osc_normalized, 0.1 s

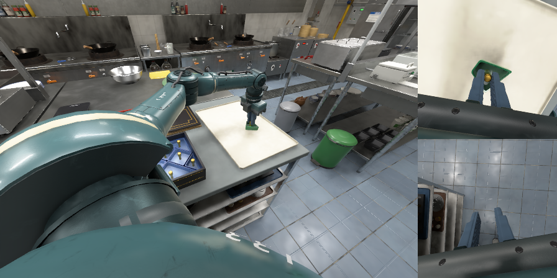R 477 -212 1018, 41 0 -91, 0 -100 0, 25. L 617 383 894, 15 -2 -99, -14 -99 -1, 12. Base. Head 50 42. Camera 83 64 1304, 48 57 -67, 77 -64 0

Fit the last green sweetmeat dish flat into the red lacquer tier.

[0.000, 0.000, 0.000, 0.000, 0.000, 0.000, 0.54, -0.084, 0.057, 0.119, 0.001, -0.005, -0.026, 0.99, 0.000, 0.000, 0.000, 0.000, 0.000]
